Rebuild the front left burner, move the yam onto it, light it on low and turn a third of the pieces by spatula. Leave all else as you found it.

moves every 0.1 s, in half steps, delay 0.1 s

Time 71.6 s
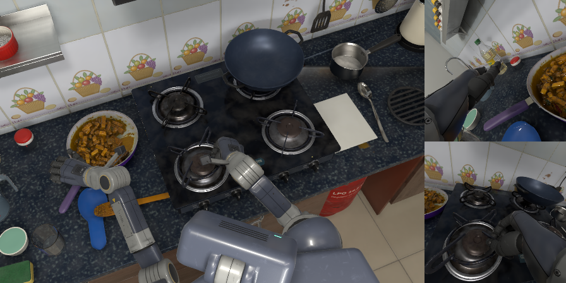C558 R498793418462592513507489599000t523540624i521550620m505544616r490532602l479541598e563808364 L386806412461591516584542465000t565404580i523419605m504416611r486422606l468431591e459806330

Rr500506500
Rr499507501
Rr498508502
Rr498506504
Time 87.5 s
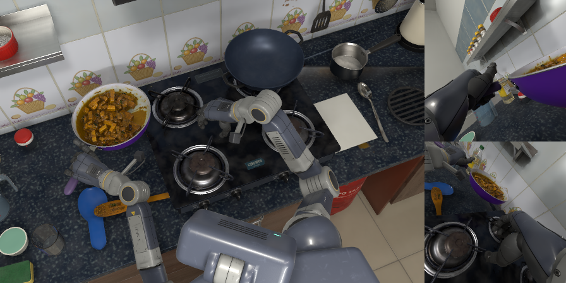C558 R497773431485599508413483547047t515516625i521578625m504578625r488578621l472580609e572783388 L397789414440565546565573481000t554400578i522463573m505463568r489464560l471455566e460813317

R499498496 L577496486509500495500l500500499
L573496485m500497494r500498496
L561494486i500497492
L545494488l500500499
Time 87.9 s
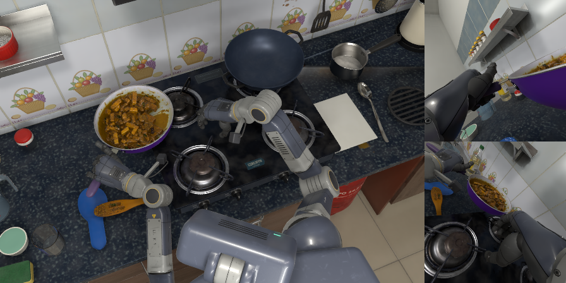C558 R497773431485599508413483547047t515516625i521578625m504578625r488578621l472580609e572783388 L413789412440565546564574480000t554400578i522464572m505464567r489465558l471455565e462814313

L525494491i500496492m501497494r500498496
Li501496492
Ll500500499
Li501496492m500497494
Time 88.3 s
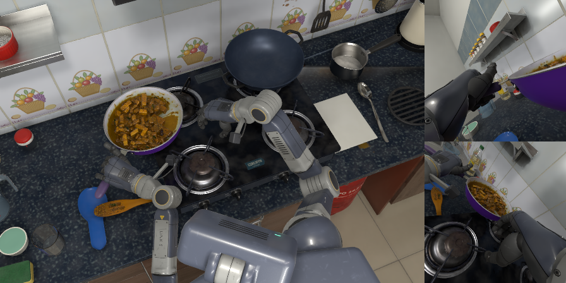C558 R497773431485599508413483547047t515516625i521578625m504578625r488578621l472580609e572783388 L417789411439565546564574480000t554400578i522465571m505464566r489465557l471455565e463814312

hold
hold
L501492496509500491500m500497494r500498496l500500499 B498498500
B491492500
